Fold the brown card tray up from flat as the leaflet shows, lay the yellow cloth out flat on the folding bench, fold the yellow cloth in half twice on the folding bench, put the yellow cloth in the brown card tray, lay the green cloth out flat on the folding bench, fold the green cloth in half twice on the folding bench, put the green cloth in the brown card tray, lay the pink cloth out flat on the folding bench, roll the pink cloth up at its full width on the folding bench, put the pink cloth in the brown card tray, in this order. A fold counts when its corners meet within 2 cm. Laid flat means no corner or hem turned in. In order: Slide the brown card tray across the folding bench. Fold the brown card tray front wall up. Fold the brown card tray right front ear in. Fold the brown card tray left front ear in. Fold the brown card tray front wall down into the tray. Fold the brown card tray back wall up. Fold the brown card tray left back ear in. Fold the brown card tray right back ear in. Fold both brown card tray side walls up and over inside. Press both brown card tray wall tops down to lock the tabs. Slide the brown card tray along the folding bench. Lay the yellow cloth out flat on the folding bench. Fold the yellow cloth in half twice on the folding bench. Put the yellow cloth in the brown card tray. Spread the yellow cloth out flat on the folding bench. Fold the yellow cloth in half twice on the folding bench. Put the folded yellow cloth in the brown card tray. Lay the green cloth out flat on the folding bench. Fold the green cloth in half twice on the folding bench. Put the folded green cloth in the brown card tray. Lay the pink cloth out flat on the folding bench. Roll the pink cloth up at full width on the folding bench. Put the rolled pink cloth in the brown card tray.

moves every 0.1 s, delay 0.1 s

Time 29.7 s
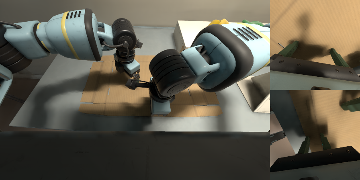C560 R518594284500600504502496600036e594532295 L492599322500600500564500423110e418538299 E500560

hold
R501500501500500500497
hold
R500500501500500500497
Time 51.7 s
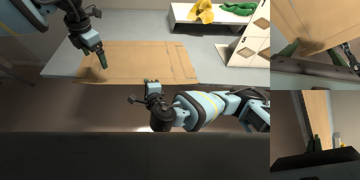C560 R513596317487542590500410543003e596579283 L458575328500600500576500435110e393526288 E500560

R500501501482500500500
R500501501482500500500
R500502502482500500500
R500502502482500500500
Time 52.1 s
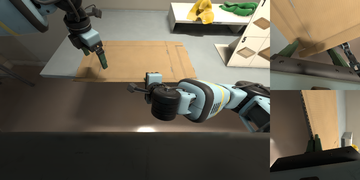C560 R513595318487563577500423564003e595576285 L458575328500600500576500435110e393526288 E500560

R500503502482500500500
R500503501483500500500
R500503501484500500500
R500503501485500500500
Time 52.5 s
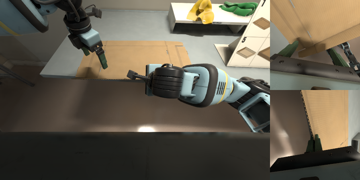C560 R513594319487579560501440580003e594573287 L458575328500600500576500435110e393526288 E500560

R500504501486500500500
R500504500491500500500
hold
hold
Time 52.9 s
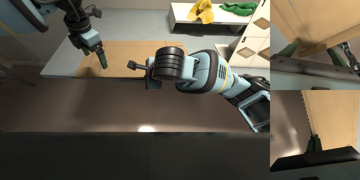C560 R513594319486587547501452588003e593572288 L458575328500600500576500435110e393526288 E500560

R500503500491500500500
R500502501485500500500e497493504
R500502502483500500500e497487506
R500503502483500500500e498485507
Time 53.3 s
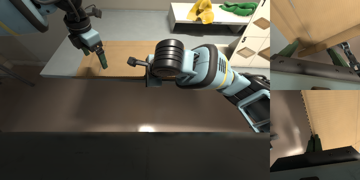C560 R513594319486591538500461592003e592570289 L458575328500600500576500435110e393526288 E500560

R500503502482501500500e495489506
R500503502482500500500e493495505
R500503502483500500500e493492505
R500503501483500500500e495488506
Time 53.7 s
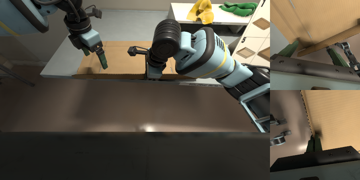C560 R513593320486598515500485599002e591565292 L458576328500600500576500435110e393526288 E500560

R500503501483501500500e494486507
R500503502483501500500e493487506
R500503502483500500500e490492505
R499504502483500500500e489493505
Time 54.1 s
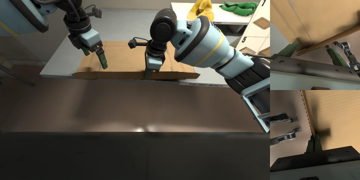C560 R513593321486599491500509600002e588559294 L458575328500600500576500435110e393526288 E500560

R500504501484501500500e490492505
R500504501485501500500e489495504
R500504501486501500500e488495504
R500504501487500500500e488494504
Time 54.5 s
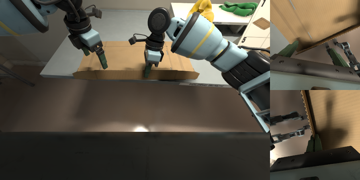C560 R513594322486594468500533595002e584556297 L458576328500600500576500435110e393526288 E500560

R500504501488500500500e488495504
R500504501490501500500e490497503
R500504501494501500500e494499502
hold
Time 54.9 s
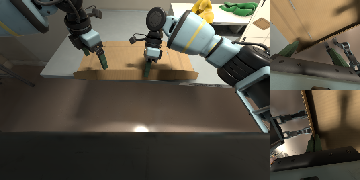C560 R513594322486587452500548587002e579553298 L458576328500600500576500435110e393527288 E500560

R500503500
hold
R500503500501500500500
R500503500505500500500
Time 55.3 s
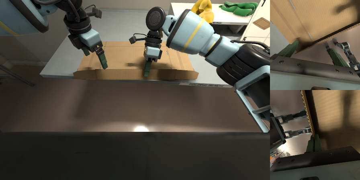C560 R513594322486586451500549587002e579552298 L458575328500600500576500435110e393526288 E500560

R500503499511501499500
R500502499514501499500
R500502499515500500500
R500502499515500500500
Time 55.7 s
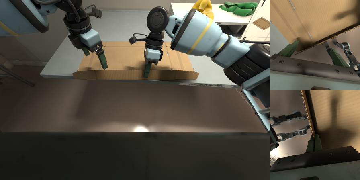C560 R513593322486593466501534594002e583552298 L458575328500600500576500435110e393526288 E500560

R501503499515500499500
R501503499515500499500
R501503499513500499500
R501503500507500499500
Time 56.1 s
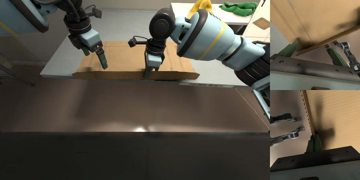C560 R513593321486598489500511599002e590550296 L458575328500600500576500435110e393526288 E500560

R501503501502501499500
hold
hold
R501503501500500500538
hold
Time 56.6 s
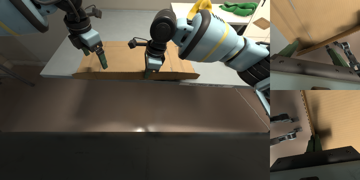C560 R513593321486599493501507600002e591550295 L458576328500600500576500435110e393526288 E500560

hold
hold
hold
hold
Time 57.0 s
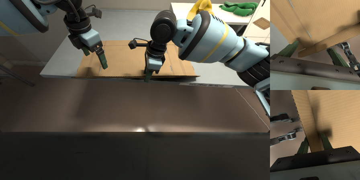C560 R513594321485599493501508600040e592550295 L458576328500600500576500435110e393526288 E500560

hold
hold
R507498503502500497510 L514509512500499500500
R515495506504500495520 L528518525500498500500
R518494506504500496500e509489498 L534521529500497500500
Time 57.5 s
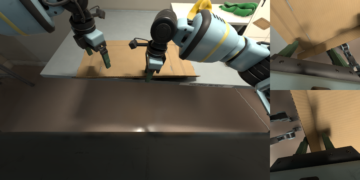C560 R515593322488599495501505600054e592550295 L463578332500600500577500436110e396527290 E500560

R517495505504499496510 L535521527500497500500
R517495505504499495500 L534520527500497500500
R516494505504500495509 L533519528501497500500
R517494505504500495500 L534519529501497500500
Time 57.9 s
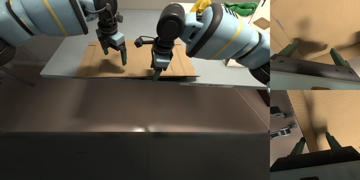C560 R523591324495600501500499600077e596546294 L478587344500600499580500440110e414532298 E500560

R516494504503499496500 L533519526
R510497503502499498500 L521517516501499499500
R503499501501500499500 L507516505
L500515501
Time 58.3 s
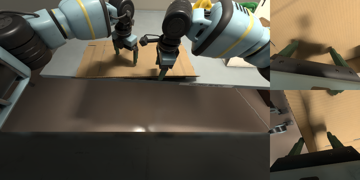C560 R528589326500600505499495600080e598544293 L488595353500600499582500442110e431537301 E500560

R499500500 L499513500
R501501504 L500508500
R500502509
R500500512
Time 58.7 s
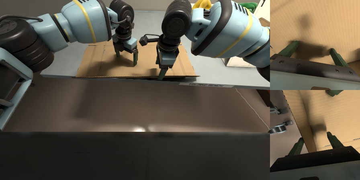C560 R528589327500600505499495600080e598544293 L488597354500600500581500442110e432539301 E500560

R500498513
R500498514
R500499514
R501501515
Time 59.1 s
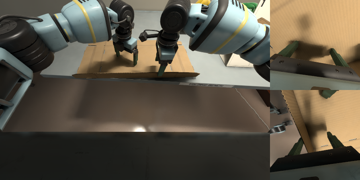C560 R528588332500600505499495600080e596543294 L488597354500600500581500442110e432539301 E500560

R501503515
R501504514
R501506514
R501508514
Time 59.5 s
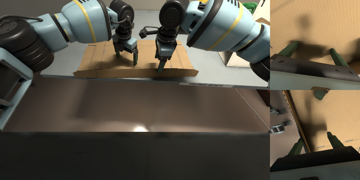C560 R528588336500600504499496600081e594543295 L488597354500600501582500442110e432539301 E500560

R501510512
R501509508
hold
hold
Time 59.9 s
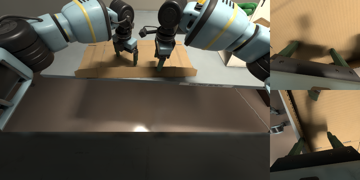C560 R528589339500600504499496600080e593544296 L488597354500600501582500442110e432539301 E500560

hold
R501506504
R501507506
R500508507
R500507506
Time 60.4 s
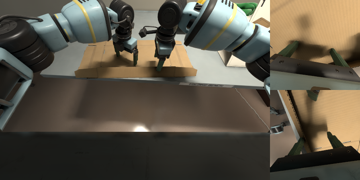C560 R528590340500600504499496600080e592544296 L488597354500600501582500442110e432539301 E500560

hold
hold
R501509506
R501512507e499501500
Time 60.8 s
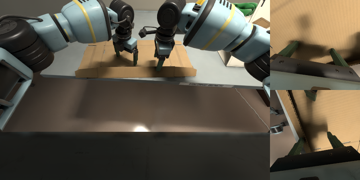C560 R528590341500600504499496600080e592544296 L488597354500600501582500442110e432539301 E500560

R501514507
R501517507
R501518507
R501520506
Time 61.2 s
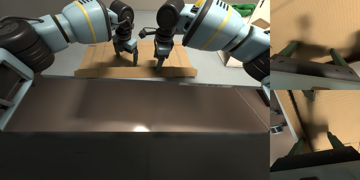C560 R528592342500600503499497600081e591545297 L488598354501600501582500442110e432539302 E500560

hold
hold
hold
hold
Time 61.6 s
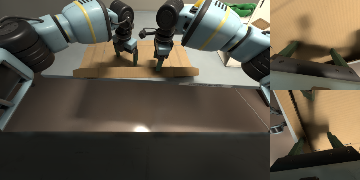C560 R528593343500600502499498600081e590545297 L488598354501600501582500442110e432539302 E500560

hold
hold
hold
hold
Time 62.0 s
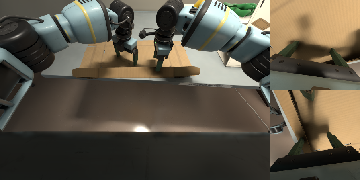C560 R528593343500600502499498600080e590545297 L488598354501600501582500442110e432539302 E500560

hold
hold
R500506501
R500498497
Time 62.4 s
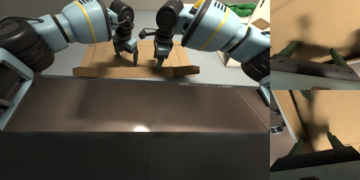C560 R528593343500600502499498600080e591545297 L488598354500600501582500442110e432539302 E500560

R500493492
R500491489
R500492486
R499493484
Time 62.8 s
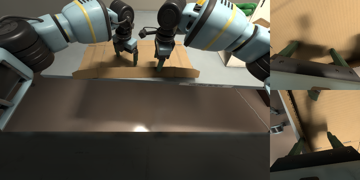C560 R528590339500600504499496600080e593544296 L488598354500600501582500442110e432539301 E500560

R499496484
R500499484
R500497483
R501492484e508493497
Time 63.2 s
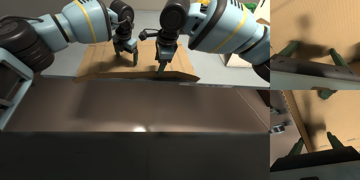C560 R528588331500600506499494600080e596544294 L488598354500600500582500442110e432539301 E500560

R509483486
R517478488
R512485493
R504495498
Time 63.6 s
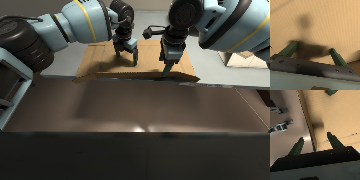C560 R532580324500600506499494600080e602540292 L488598354500600500582500442110e432539301 E500560

hold
hold
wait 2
R500502502
hold
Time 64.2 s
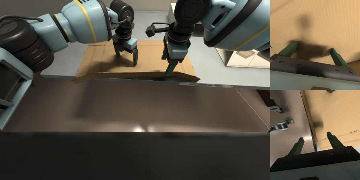C560 R533579324500600505499495600080e602539291 L488598354500600500582500442110e432539301 E500560

R500501502
hold
hold
hold
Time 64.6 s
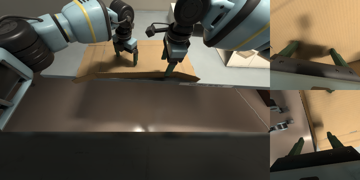C560 R533579324500600505499495600080e602539291 L488598354500600500582500442110e432539301 E500560

R513503494499504500481
R526506487498508500461
R531506485498509500500
R530505486498508500464
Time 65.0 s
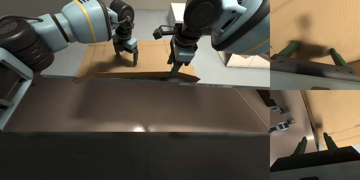C560 R540581320500600504507496600050e607540288 L488598354500600500582500442110e432539301 E500560

R530504487498508500500
R530504487498509501472
R531505487498509501500e525499477
R529507488498508500500
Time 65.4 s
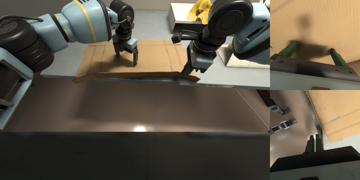C560 R553582314500600501520499598000e619542279 L488598354500600500582500442110e432539301 E500560

R520513492499505500500
R510521496
R505525498
R505523500
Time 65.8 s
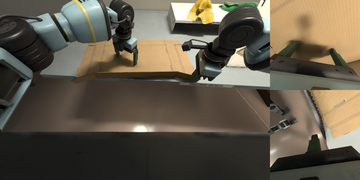C560 R561589310500600500526500596000e627543272 L488597354500600500582500442110e432539301 E500560

R510515509
R513505520
R511501527
R507501529
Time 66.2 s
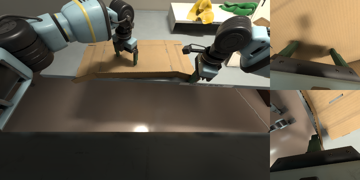C560 R566594316500600500526500596000e628546270 L488597354500600500582500442110e432539301 E500560

R501501533e487498515
R496503535e482498520
R488504535e477500523
R481503532
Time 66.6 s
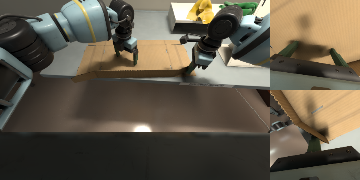C560 R565593330499600500526500597000e622545276 L488597354500600501582500442110e432538301 E500560

R474502526
R469502519
R468502513
R470501507500500500500
